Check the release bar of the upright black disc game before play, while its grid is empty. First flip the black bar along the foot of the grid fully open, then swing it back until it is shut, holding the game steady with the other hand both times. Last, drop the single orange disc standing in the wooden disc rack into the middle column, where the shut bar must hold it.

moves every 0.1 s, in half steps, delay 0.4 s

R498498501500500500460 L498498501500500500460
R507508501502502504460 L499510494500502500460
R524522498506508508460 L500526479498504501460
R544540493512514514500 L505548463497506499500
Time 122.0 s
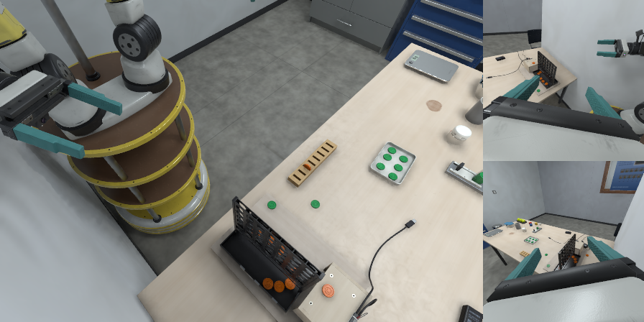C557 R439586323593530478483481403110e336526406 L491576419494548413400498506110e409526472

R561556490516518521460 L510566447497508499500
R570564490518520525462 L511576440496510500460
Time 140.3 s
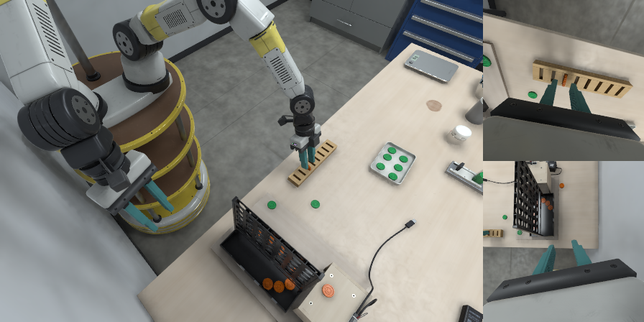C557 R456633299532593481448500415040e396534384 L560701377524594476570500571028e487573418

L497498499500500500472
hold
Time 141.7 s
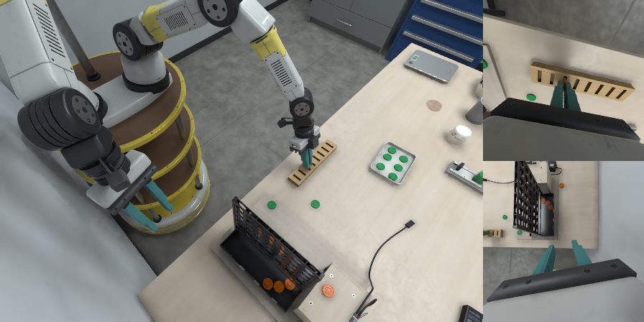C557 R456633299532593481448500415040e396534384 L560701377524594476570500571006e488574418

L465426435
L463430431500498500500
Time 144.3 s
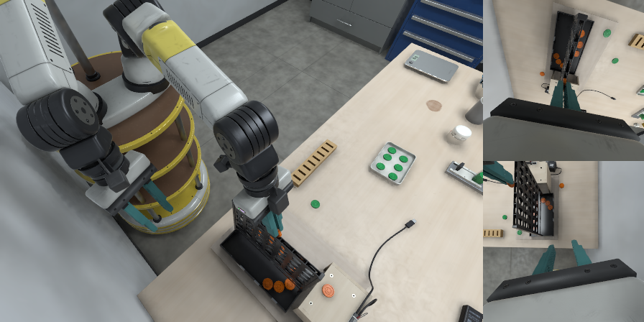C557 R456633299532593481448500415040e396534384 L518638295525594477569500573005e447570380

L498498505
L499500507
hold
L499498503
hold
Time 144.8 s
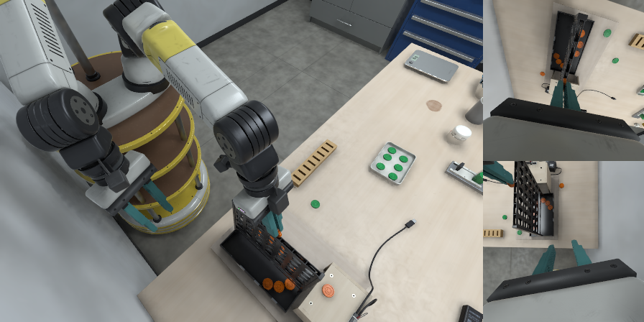C557 R456633299532593481448500415040e396534384 L518638295525594477569500573005e447570380

hold
hold
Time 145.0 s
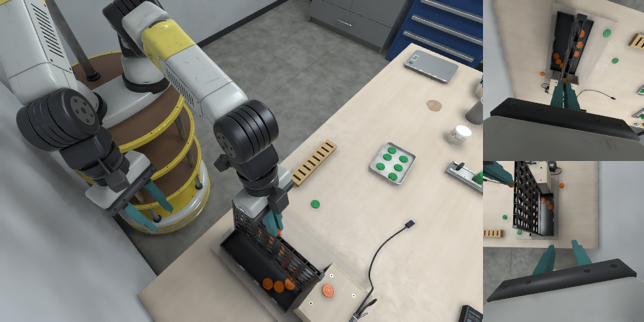C557 R456633299532593481448500415040e396534384 L518638295525594477569500573005e447569381

hold
hold
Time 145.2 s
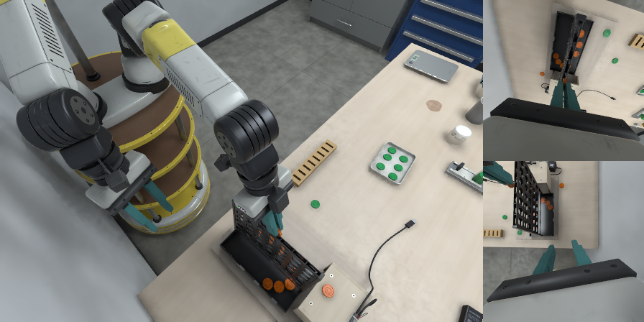C557 R456633299532593481448500415040e396534384 L518638295525594477569500573005e447569381

hold
L498504501
L498512501
L499516503
L497514504
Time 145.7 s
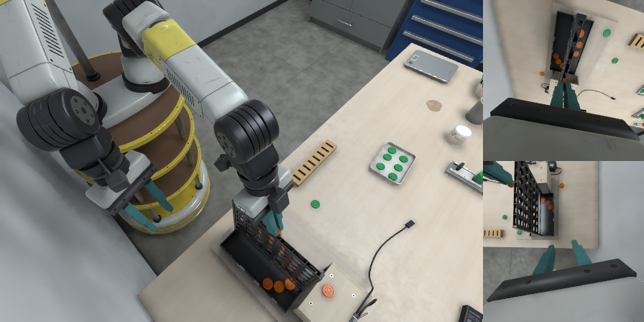C557 R456633299532593481448500415040e396534384 L518638295525594477569500573005e447569381

L498510501
L498508501
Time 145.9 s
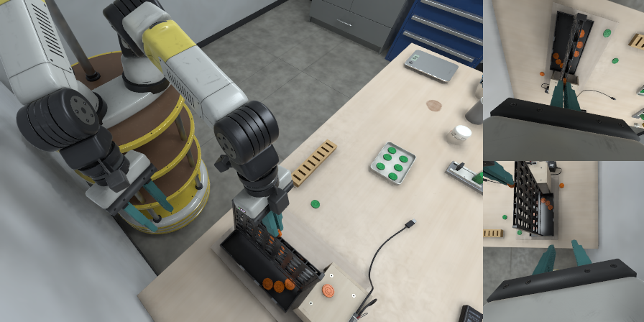C557 R456633299532593481448500415040e396534384 L518639295525594477569500573005e447569381

hold
hold
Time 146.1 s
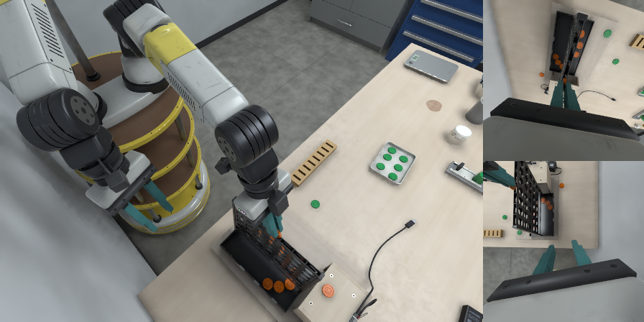C557 R456633299532593481448500415040e396534384 L518641295525594477569500573005e447570380

L497498504
hold
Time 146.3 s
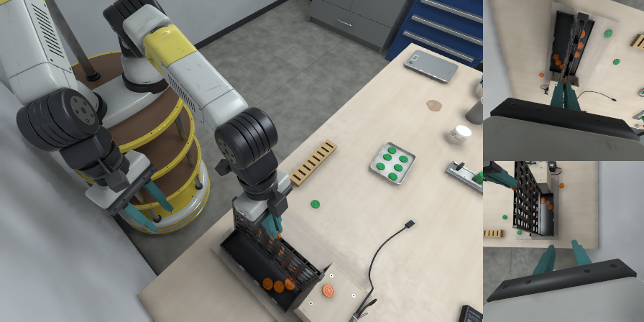C557 R456633299532593481448500415040e396534384 L518642295525594477569500573005e447570380

L499498503500500500525
hold
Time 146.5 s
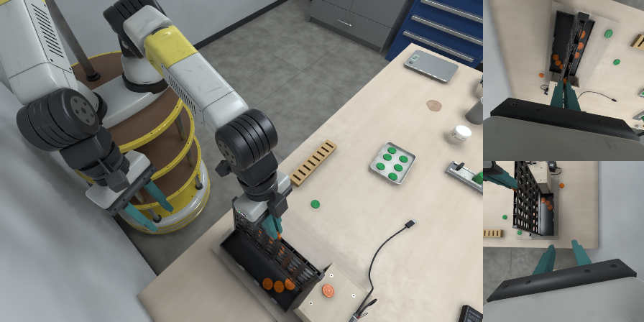C557 R456633299532593481448500415040e396534384 L518643295525594477569500573005e447570380

hold
hold
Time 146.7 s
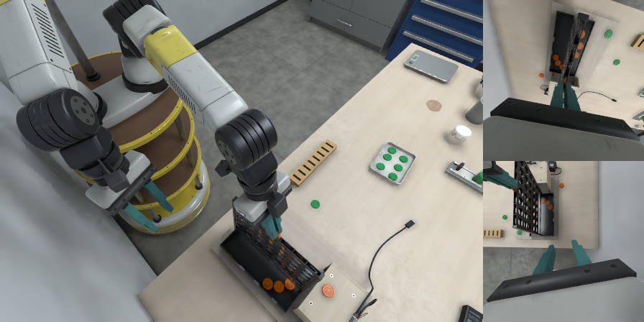C557 R456633299532593481448500415040e396534384 L518643295525594477569500573005e447570380

hold
hold
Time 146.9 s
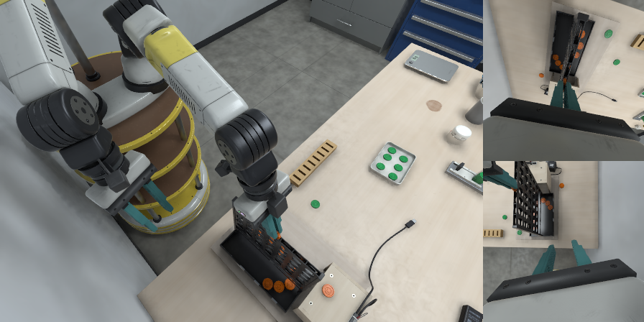C557 R456633299532593481448500415040e396534384 L518643295525594477569500573005e447570380

L497496504
L496482509
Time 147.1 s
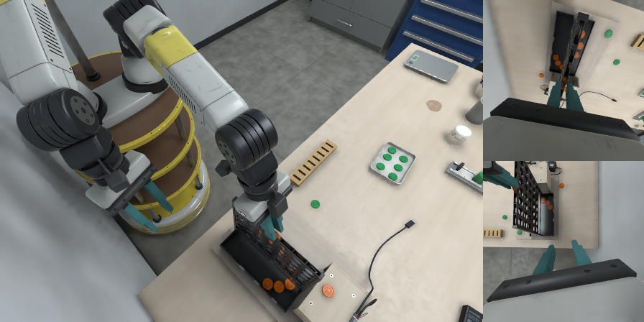C557 R456633299532593481448500415040e396534384 L518643295525594477569500573024e447570380

L494462514
L493436522
